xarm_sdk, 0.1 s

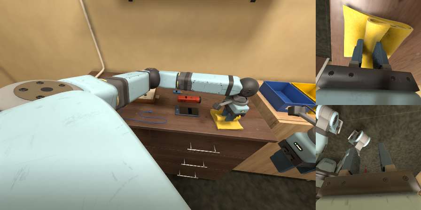R 450 -55 968, 0 0 -100, 75 -66 0, 42. L 622 148 842, 0 0 -100, 56 83 0, 24. Camera 118 65 1280, 44 57 -69, 79 -61 0
right.set_servo_cartesian([449.9, -55.4, 967.6, 179.9, 0.2, 48.8])
right.set_gripper_position(379)
left.set_servo_cartesian([621.8, 148.0, 841.9, -180.0, -0.1, 145.9])
left.set_gripper_position(214)

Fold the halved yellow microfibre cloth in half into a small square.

right.set_servo_cartesian([449.9, -55.5, 967.6, 180.0, 0.2, 48.8])
left.set_servo_cartesian([618.0, 144.6, 842.9, -179.9, -0.1, 145.9])
left.set_gripper_position(431)
